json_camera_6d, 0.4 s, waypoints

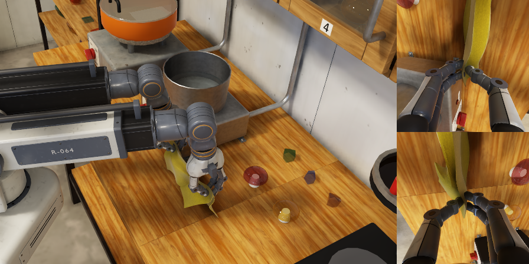R 24 148 1145, 7 70 71, 87 -39 29, 0, tips 0 -6 146, 12 9 147, -12 10 147. L -63 38 1266, 22 66 72, -85 49 -19, 0, tips 0 12 145, 12 -4 147, -12 -2 146. Camera 967, 6 -75 -66
{"right": {"position": [0.024, 0.148, 1.145], "rotation": [-0.483, -0.600, 0.638, 0.873, -0.391, 0.293], "gripper": 0.000, "thumb": [0.000, -0.006, 0.146], "index": [0.012, 0.009, 0.147], "middle": [-0.012, 0.010, 0.147]}, "left": {"position": [-0.063, 0.038, 1.266], "rotation": [0.479, 0.570, -0.667, -0.850, 0.490, -0.191], "gripper": 0.000, "thumb": [0.000, 0.012, 0.145], "index": [0.012, -0.004, 0.147], "middle": [-0.012, -0.002, 0.146]}}

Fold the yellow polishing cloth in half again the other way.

{"right": {"position": [0.077, 0.137, 1.137], "rotation": [-0.334, -0.638, 0.694, 0.923, -0.371, 0.103], "gripper": 0.000, "thumb": [0.000, 0.012, 0.137], "index": [0.012, -0.004, 0.141], "middle": [-0.012, -0.003, 0.141]}, "left": {"position": [0.017, 0.018, 1.270], "rotation": [0.320, 0.620, -0.716, -0.815, 0.566, 0.125], "gripper": 0.000, "thumb": [0.000, -0.004, 0.137], "index": [0.012, 0.010, 0.140], "middle": [-0.012, 0.009, 0.140]}}
